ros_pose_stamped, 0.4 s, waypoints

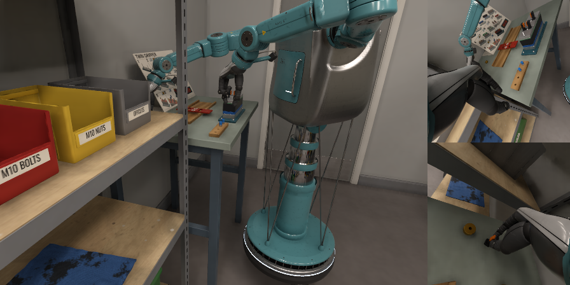R 693 -126 889, 0 -1 -100, 89 46 -1, 0, tips 15 35 124, 17 57 125, 6 44 70. L 422 154 1006, -1 2 -100, -42 91 2, 15, tips 15 -26 125, 15 -68 126, 6 -43 74. Base. Camera 710 986 1210, -25 -89 -37, -96 26 3
right_pose: {position: {x: 0.6931, y: -0.1265, z: 0.8890}, orientation: {x: 0.519, y: 0.855, z: -0.006, w: 0.002}}
right_gripper: {position: 0.0005}
right_thumb: {thumb_x: 0.0153, thumb_y: 0.0351, thumb_z: 0.1241}
right_index: {index_x: 0.0166, index_y: 0.0574, index_z: 0.1255}
right_middle: {middle_x: 0.0062, middle_y: 0.0439, middle_z: 0.0702}
left_pose: {position: {x: 0.4218, y: 0.1541, z: 1.0056}, orientation: {x: 0.216, y: -0.976, z: -0.010, w: 0.002}}
left_gripper: {position: 0.0151}
left_thumb: {thumb_x: 0.0146, thumb_y: -0.0256, thumb_z: 0.1246}
left_index: {index_x: 0.0153, index_y: -0.0681, index_z: 0.1259}
left_middle: {middle_x: 0.0065, middle_y: -0.0434, middle_z: 0.0743}
base: {forward: 0.0000, left: 0.0000, turn_left: 0.000}

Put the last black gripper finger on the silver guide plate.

right_pose: {position: {x: 0.6894, y: -0.1260, z: 0.9093}, orientation: {x: 0.519, y: 0.854, z: -0.006, w: 0.002}}
right_gripper: {position: 0.0001}
right_thumb: {thumb_x: 0.0162, thumb_y: 0.0446, thumb_z: 0.1213}
right_index: {index_x: 0.0180, index_y: 0.0485, index_z: 0.1224}
right_middle: {middle_x: 0.0062, middle_y: 0.0439, middle_z: 0.0654}
left_pose: {position: {x: 0.4218, y: 0.1538, z: 1.0056}, orientation: {x: 0.216, y: -0.976, z: -0.010, w: 0.002}}
left_gripper: {position: 0.0156}
left_thumb: {thumb_x: 0.0148, thumb_y: -0.0256, thumb_z: 0.1246}
left_index: {index_x: 0.0148, index_y: -0.0686, index_z: 0.1258}
left_middle: {middle_x: 0.0064, middle_y: -0.0435, middle_z: 0.0745}
